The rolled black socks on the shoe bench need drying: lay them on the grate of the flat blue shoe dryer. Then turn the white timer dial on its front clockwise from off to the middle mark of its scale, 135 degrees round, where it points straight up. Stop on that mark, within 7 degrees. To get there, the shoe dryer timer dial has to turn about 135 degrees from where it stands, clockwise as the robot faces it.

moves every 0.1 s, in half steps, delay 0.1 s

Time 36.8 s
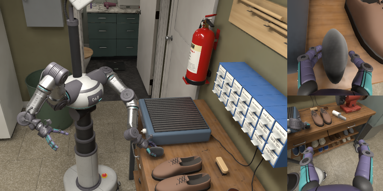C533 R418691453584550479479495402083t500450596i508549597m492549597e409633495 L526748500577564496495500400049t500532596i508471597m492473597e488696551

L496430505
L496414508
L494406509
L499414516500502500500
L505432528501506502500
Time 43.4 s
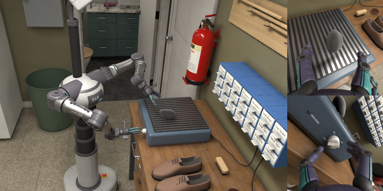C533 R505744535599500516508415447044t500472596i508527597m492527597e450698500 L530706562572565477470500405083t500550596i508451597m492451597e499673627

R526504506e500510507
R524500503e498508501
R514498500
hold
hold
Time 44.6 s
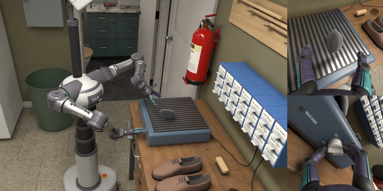C533 R511745536599500516508415447025t500482596i508518597m492517597e450701502 L530706562572565477470500405083t500550596i508451597m492451597e499673627

Rt500521490i500484494m500485494
Rt500525487i500480492m500481492
R500500500511500502500 L498498501
R500500500531500506500t500525487i500480492m500481493
R498500501554500509500
R500500500575500514500
R500500500588500515500t500524488m500480492
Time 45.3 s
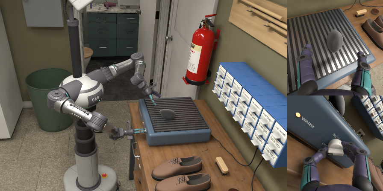C533 R511745536599500516511430430021t500484595i508516596m492516596e449702500 L530706562572565477470500405083t500550596i508451597m492451597e499673628

R499500498591500515500
R499500498591500515500
R500500500591500515500
R500500500591500515500
R499502498591500515500
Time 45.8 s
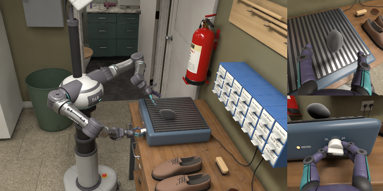C533 R511745536599500516516507402021t500484595i508516596m492516596e445709495 L530706562572565477470500405083t500550596i508451597m492451597e499673628

R500502500592500514500
R500502500592500514500
R500502500589500516500
R500502500586500516500
R500502500574500512500
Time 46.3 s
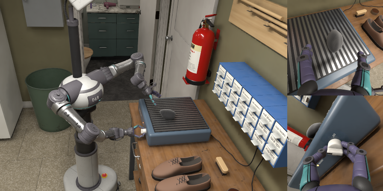C533 R511745536599500516510580441021t500483595i508515596m492515596e439716493 L530706562572565477470500405083t500550596i508451597m492451597e499673628

R500502500557500509500
R500502500536500507500t500525487i500482493m500482493
hold
R500502500503500501500
hold
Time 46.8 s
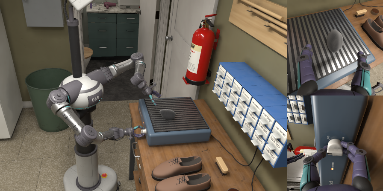C533 R511745536599500516503598482021t500483595i508515596m492515596e437719492 L530706562572565477470500405083t500550596i508451597m492451597e499673628

hold
Rt500514495i500490497m500491497
Rt500501500i500499500m500499500
Rt500499500i500501500m500501500
hold
Rt500501500i500501500m500501500
Rt500500499i500502500m500502500
Rt500497500i500505500m500505500
Rt500492499i500509500m500509500
Rt500491500i500509500m500509500
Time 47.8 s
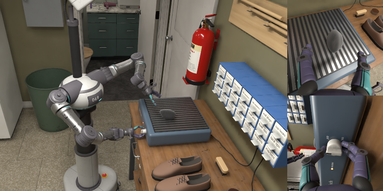C533 R511745536599500516503598482028t500479596i508518596m492518596e436719492 L530706562572565477470500405083t500550596i508451597m492451597e499673628

Rt500495500
hold
hold
R487500499
R468498495
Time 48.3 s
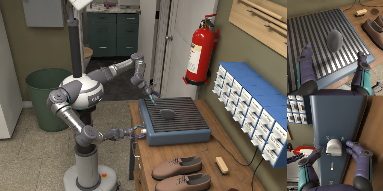C533 R511745536599500516503598482044t500472596i508527596m492526596e437719492 L530706562572565477470500405083t500550596i508451597m492451597e499673628

R447498490
R432500489
R429500488
R434500489
R446500491
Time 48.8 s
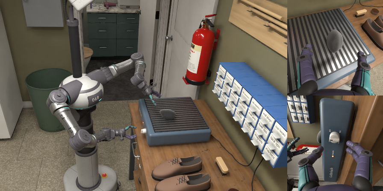C533 R497745534599500516503598482044t500472596i508527596m492526596e429720485 L530706562572565477470500405083t500550596i508451597m492451597e499673628

R461500493
R476500497
hold
hold
hold
